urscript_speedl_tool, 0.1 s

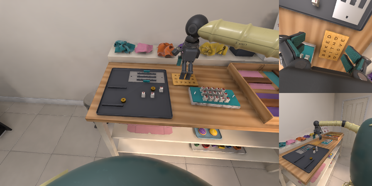R 236 414 548, 0 100 -1, 9 1 100, 112. Camera 1353, 0 73 68, 100 0 0

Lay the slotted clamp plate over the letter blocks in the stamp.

speedl(in_tool([0.258, 0.066, -0.001, -0.02, -0.02, -0.08]), a=5)
rq_move(0)
